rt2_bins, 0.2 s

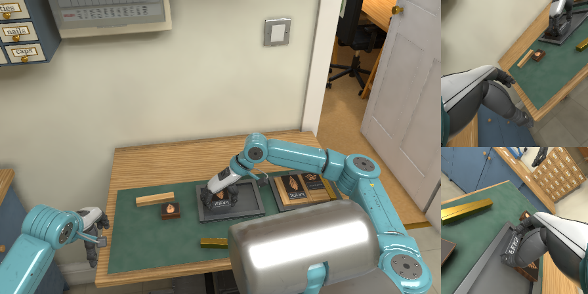R 574 -73 925, -1 0 -100, 30 96 0, 49, tips 14 13 124, 21 78 125, 4 78 125. L 520 281 1032, 0 0 -100, -90 43 0, 89, tips 15 5 125, 21 -99 126, 4 -99 125. Camera -67 227 1729, 70 -33 -63, -45 -89 -3

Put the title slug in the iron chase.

0 129 129 127 128 128 129 163 128 128 128 128 128 128 128 128 128 128 128 128 128 128 128 16 128 128 128 128 128 128 128 128 128
